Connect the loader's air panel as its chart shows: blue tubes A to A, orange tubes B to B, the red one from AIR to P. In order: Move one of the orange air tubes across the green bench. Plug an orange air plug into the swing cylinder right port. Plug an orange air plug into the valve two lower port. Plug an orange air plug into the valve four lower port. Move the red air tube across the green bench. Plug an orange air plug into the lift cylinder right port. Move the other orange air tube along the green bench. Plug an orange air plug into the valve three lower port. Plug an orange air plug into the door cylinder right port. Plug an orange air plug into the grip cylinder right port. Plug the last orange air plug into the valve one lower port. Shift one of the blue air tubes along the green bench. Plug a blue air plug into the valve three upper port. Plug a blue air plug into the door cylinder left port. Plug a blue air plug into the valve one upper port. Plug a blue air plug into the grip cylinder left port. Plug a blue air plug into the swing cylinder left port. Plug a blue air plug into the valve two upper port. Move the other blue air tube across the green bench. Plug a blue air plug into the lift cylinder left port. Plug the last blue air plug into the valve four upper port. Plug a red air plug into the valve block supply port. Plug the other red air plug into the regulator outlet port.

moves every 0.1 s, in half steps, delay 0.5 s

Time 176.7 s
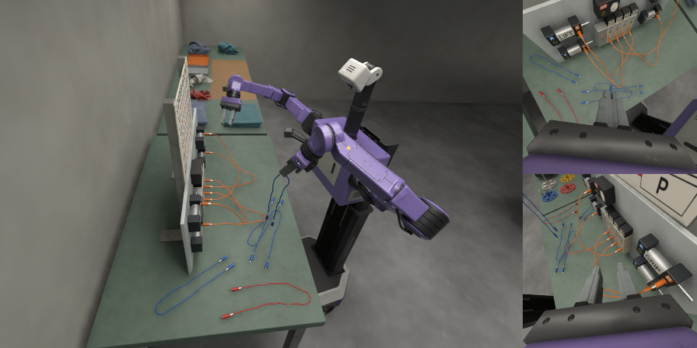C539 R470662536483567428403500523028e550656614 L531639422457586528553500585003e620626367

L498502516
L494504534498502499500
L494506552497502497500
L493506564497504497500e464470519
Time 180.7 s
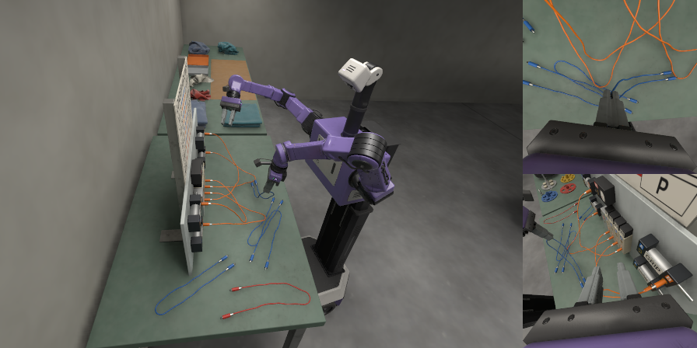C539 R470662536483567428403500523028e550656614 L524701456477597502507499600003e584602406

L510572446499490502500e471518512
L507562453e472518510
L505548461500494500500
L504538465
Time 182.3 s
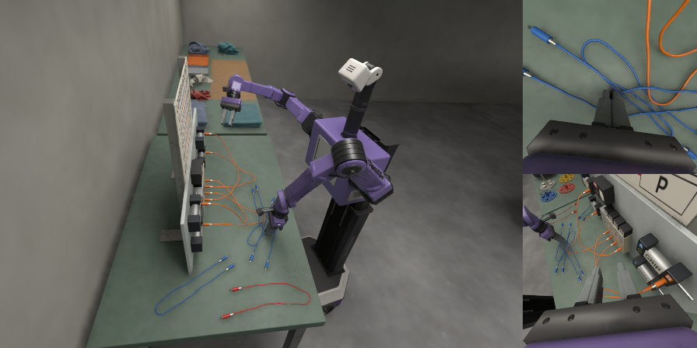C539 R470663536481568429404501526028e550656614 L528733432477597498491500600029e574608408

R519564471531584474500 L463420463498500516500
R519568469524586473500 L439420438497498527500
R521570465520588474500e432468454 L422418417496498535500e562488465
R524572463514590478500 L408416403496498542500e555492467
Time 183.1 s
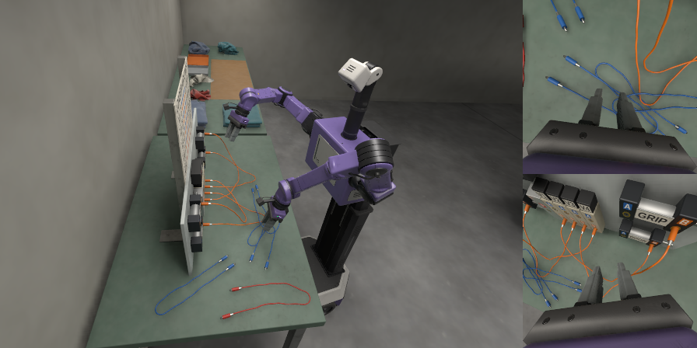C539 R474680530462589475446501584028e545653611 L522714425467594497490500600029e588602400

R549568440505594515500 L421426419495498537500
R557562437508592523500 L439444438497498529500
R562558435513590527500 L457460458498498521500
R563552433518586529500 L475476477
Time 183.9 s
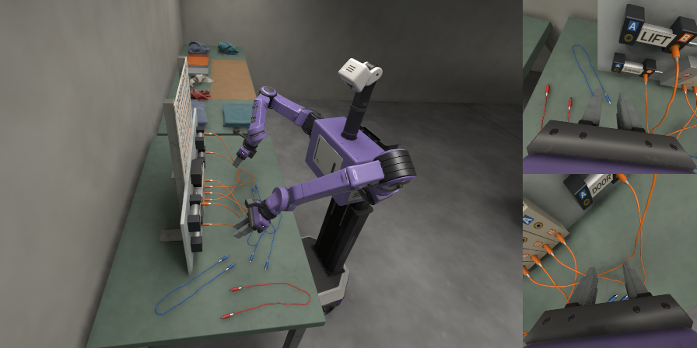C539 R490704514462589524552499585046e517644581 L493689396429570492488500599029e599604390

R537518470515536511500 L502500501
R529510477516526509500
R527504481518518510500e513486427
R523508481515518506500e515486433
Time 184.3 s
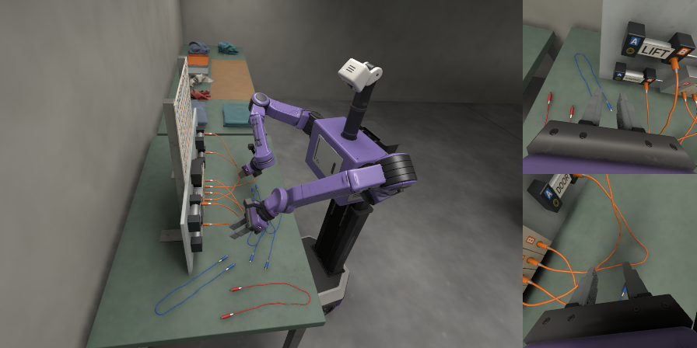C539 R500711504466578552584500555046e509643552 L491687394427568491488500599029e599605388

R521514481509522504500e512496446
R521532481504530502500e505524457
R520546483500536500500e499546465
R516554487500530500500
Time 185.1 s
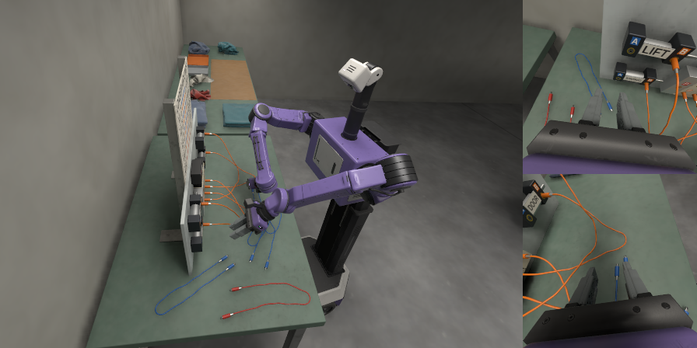C539 R510718496482567572597501524046e511645529 L491687394427568491488500599029e600605388

hold
hold
R495510513500502500482
R492520525
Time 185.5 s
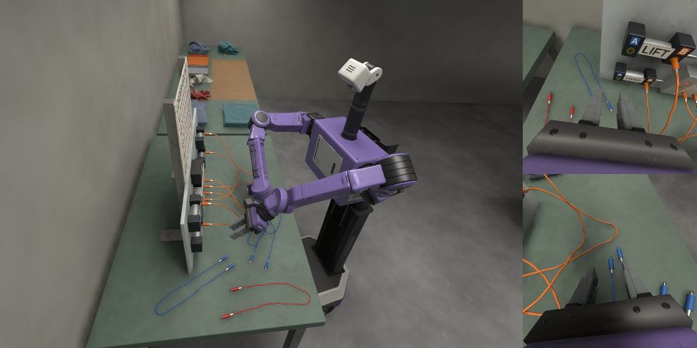C539 R512724494488567573599501515046e511651527 L491687394427568491488500599029e599605388

R491532537500504500500
R491540542500504500500
R492540534500504500500
R495536522
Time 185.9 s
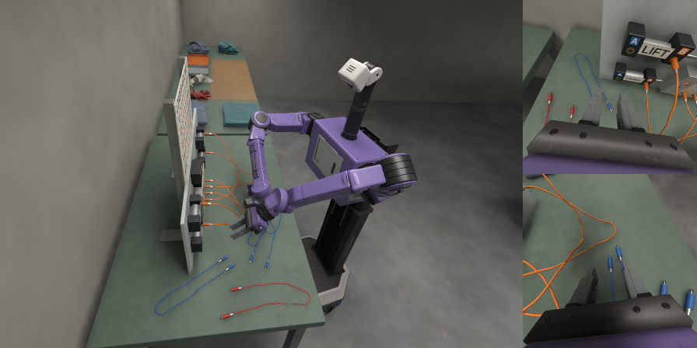C539 R512725495489568573599500515044e511652528 L491687394427568491488500599029e599605388

R498524510
R499512502500500500472
R500504500
hold
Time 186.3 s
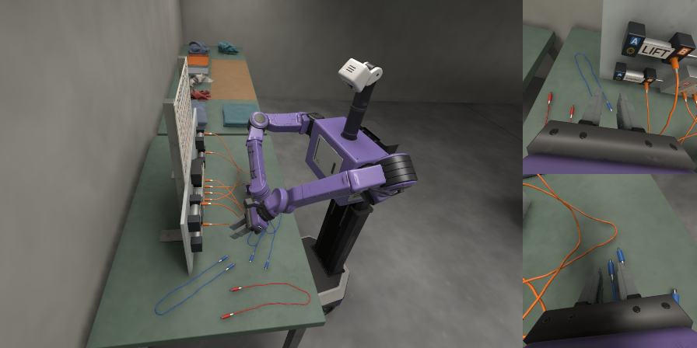C539 R510730501491567573599500512028e509656533 L491687395427568491488500599029e599605388

hold
hold
hold
R500500500
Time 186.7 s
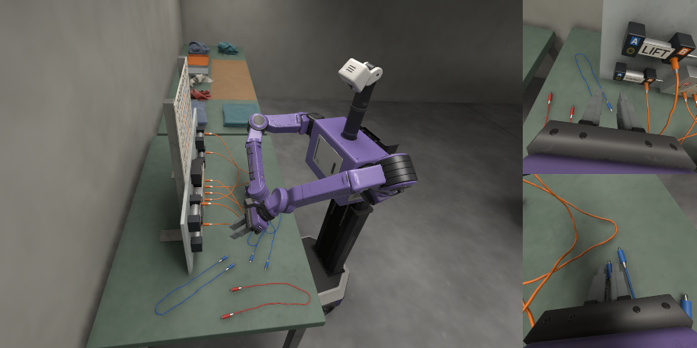C539 R510733502491567573599501512011e509658533 L491687394427568491488500599029e599605388

R498486499
R496466498
R492442499500492500500
R484428498500482500500
R468424493500462500500
R449426487500444500500
R436432482500428500500
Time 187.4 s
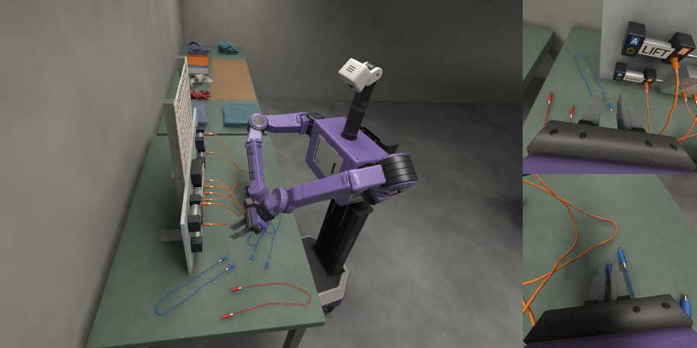C539 R510731502491567573599500512011e509656534 L491687394427568491488500599029e599605388

R428436481502418501500
R427438478502412501500
R426438475501410503500
R426440475499408502500
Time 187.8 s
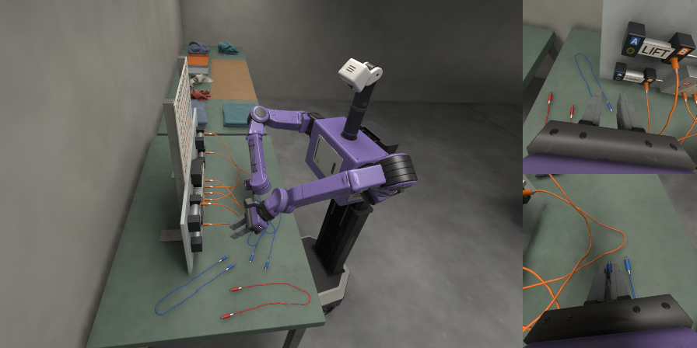C539 R505720501478568570596500529011e510645535 L491687394427568491488500599029e599605388

R425440477499408502500
R427442478500408500500
R427446478500410500500
R427456478500418500500
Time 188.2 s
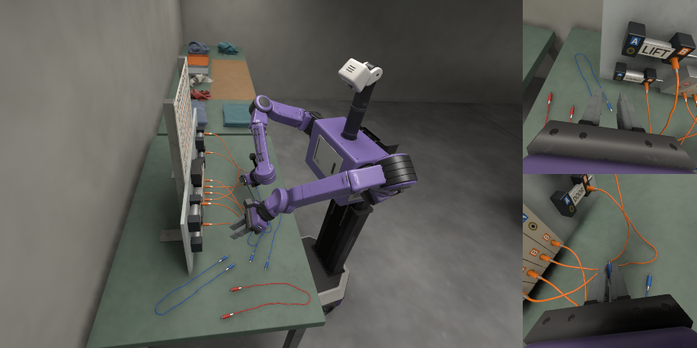C539 R492709498448568552571500570011e512635541 L491687394427568491488500599029e599605388

R425470477499428502500
R426496480499446502500
R426520484497464501500
R436534486498480499500
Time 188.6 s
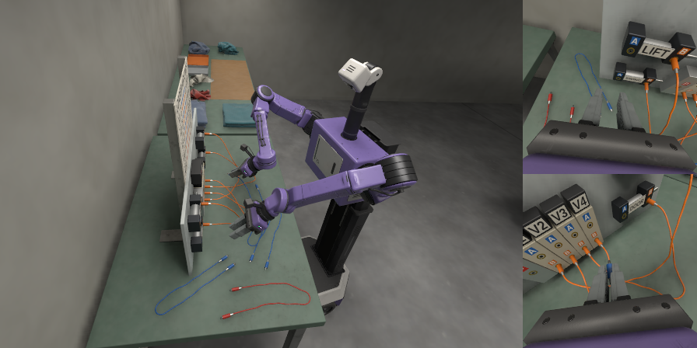C539 R478700494429568520526500596011e514631558 L491687394427568491488500599029e599605388

R450538490
R469528496
R486516498
hold
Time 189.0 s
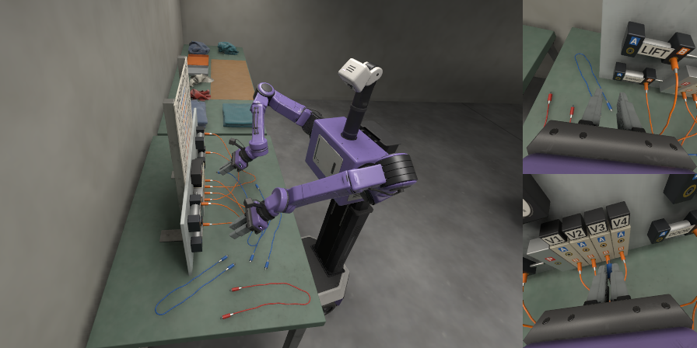C539 R465697490426567494492500600011e515636571 L491687395427568491488500599029e600605388

hold
hold
R492500499
R483502495
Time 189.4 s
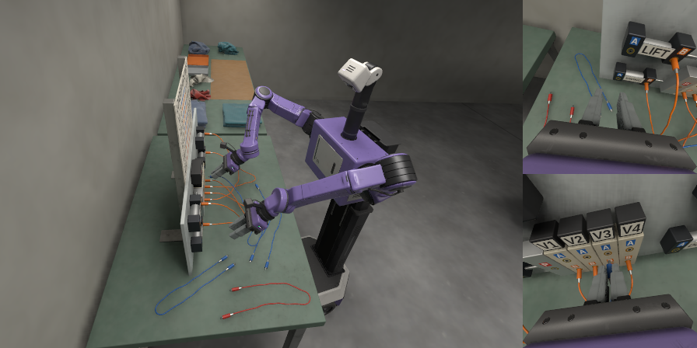C539 R459702488427568491488500599011e514639571 L491687394427568491488500599029e600605388

R478502495
R478502495
R477500497
R476500496
R474500495
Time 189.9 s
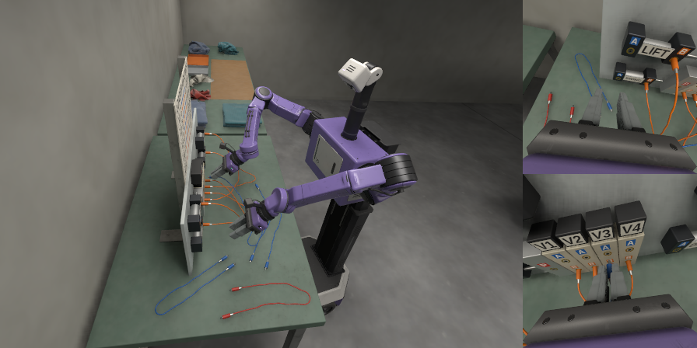C539 R458702488427568491488500599011e514640570 L491687394427568491488500599029e599605388

R472500495
R474500495
R480500496
R493500497
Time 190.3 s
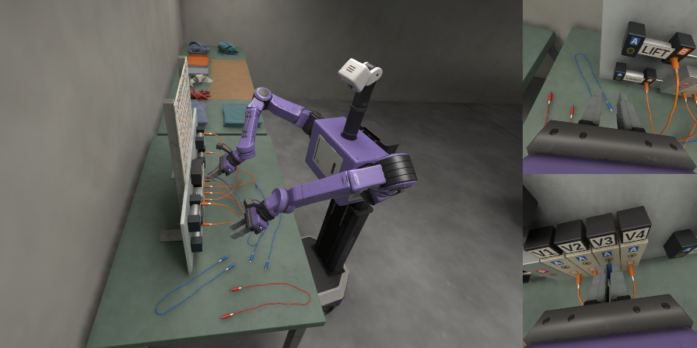C539 R454703487427568491488500599011e513640569 L491687394427568491488500599029e599605388

R503500499
hold
hold
hold
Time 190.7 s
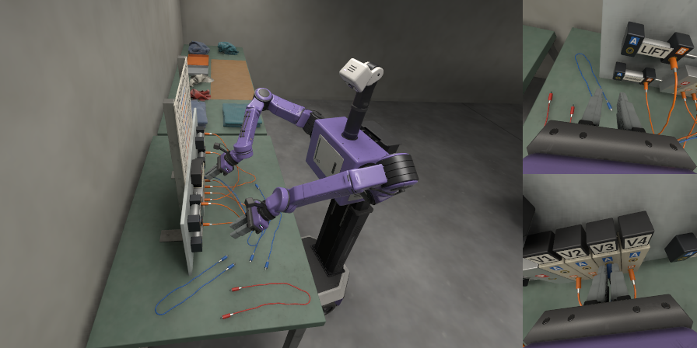C539 R453703487428569492489500599011e513641568 L492687395427568491488500599029e600605388

hold
R503500499499500502518
hold
hold
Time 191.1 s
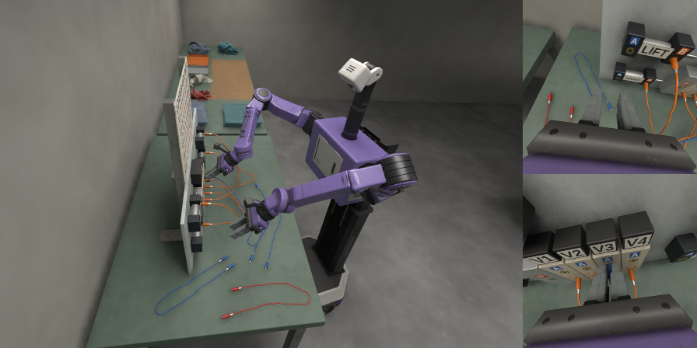C539 R453703487427568491489500599011e513640569 L491687395427568491488500599029e599605388

hold
R506492500
R519480501
R533464503
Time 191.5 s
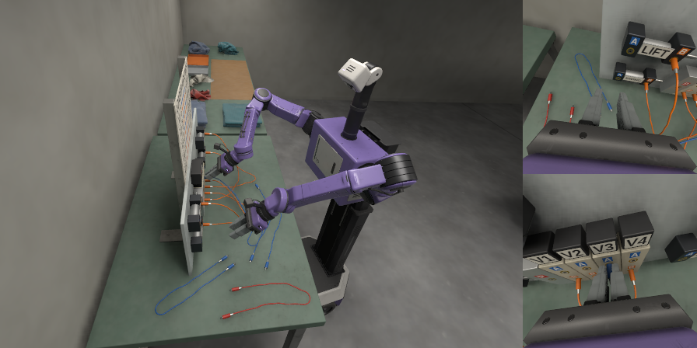C539 R453703487427567491488500599029e513640569 L491687395427568491488500599029e599605388

R550454506
R559454510500502500500
R562468513500508500500
R561484515500516500500
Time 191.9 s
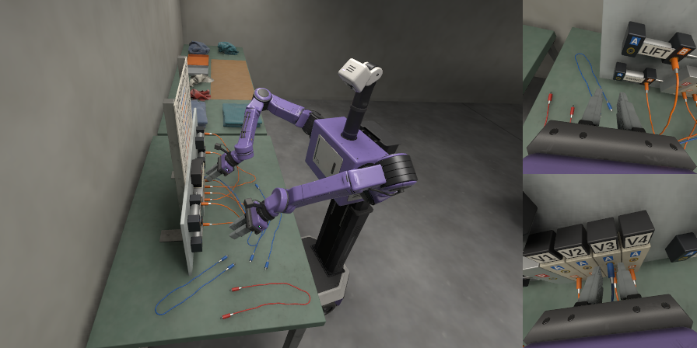C539 R453702487426567491489501599029e513640569 L491687394427568491488500599029e600605388

R559498514502524501500
R556504511502530501500
R556504506501532503500
R557506504500536504500
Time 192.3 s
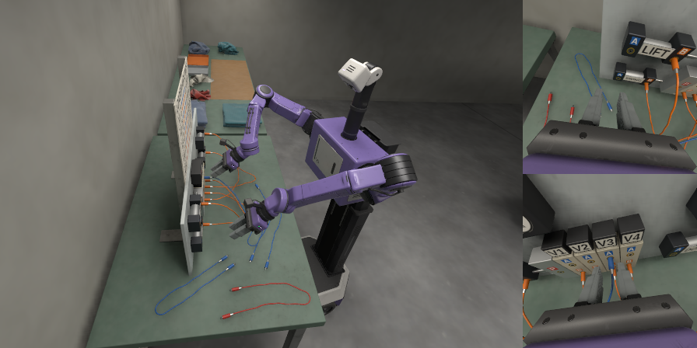C539 R461695488426567491489501599029e516635572 L491687394427568491488500599029e599605388

R560510506501540507500
R572522510502548505518
R587534515503558503500
R601546523501568503500
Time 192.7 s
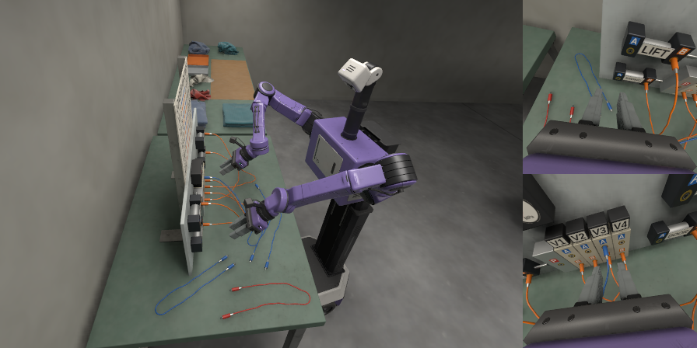C539 R471695490426567501502501600029e516631567 L491687395427568491488500599029e599605388

R609556530500574500500
R602558536501572498500
R589556535499564497500
R571550532497552497500
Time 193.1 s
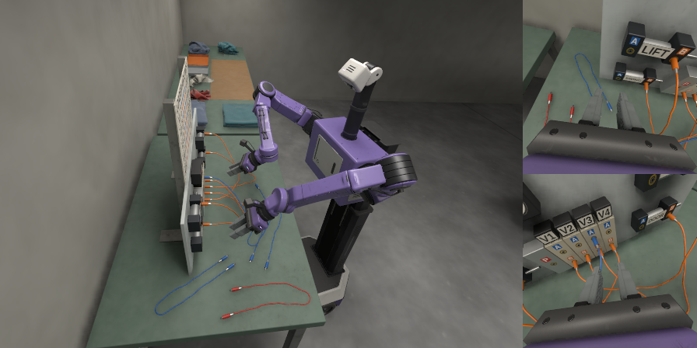C539 R482697492426564519525501597047e515628554 L491687395427568491488500599029e599605388

R555544525497540497500
R543538522496530494500
R537536520498526495500
R540538519497528497500
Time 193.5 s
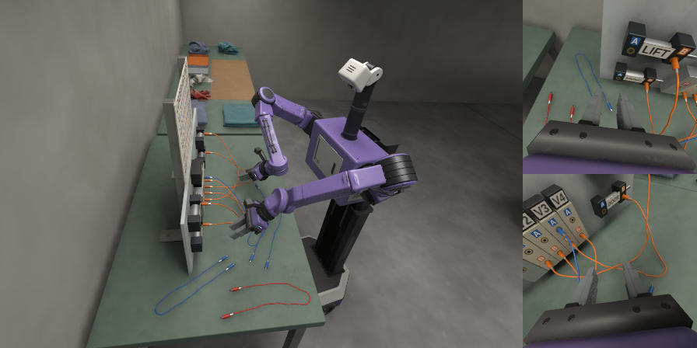C539 R500705497439564546560501580047e514631539 L491687394427568491488500599029e599605388

R545546517499532497500
R544550514498530499500
R535552510500522500500
R523540507
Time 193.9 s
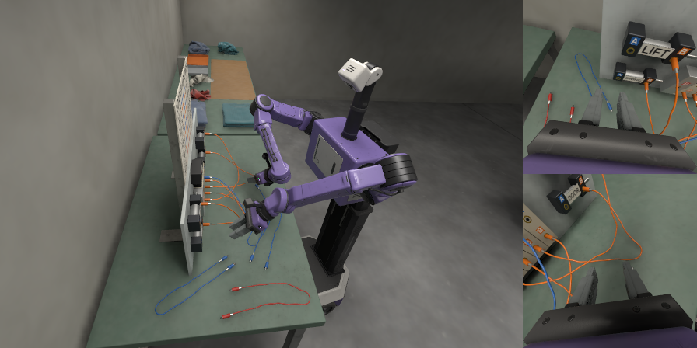C539 R509713501452566557577501564047e512637537 L491687394427568491488500599029e599605388

R511526505500506500500
hold
hold
R500500500
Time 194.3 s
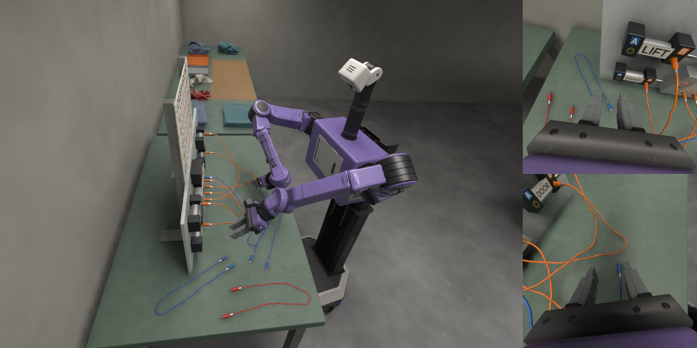C539 R517720504463567564587501550047e510645535 L491687394427568491488500599029e599605388

hold
R499500502500500500482
R495510511
R489520521
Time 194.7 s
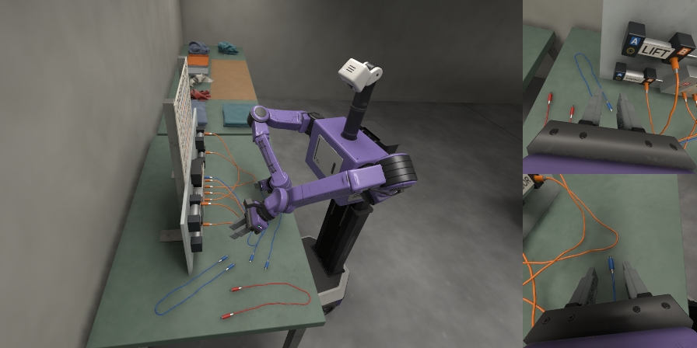C539 R519724504465567565588501547047e510648535 L491687394427568491488500599029e599605388

R485532531500502500500
R483538534
R487540527
R492536518
R498524510
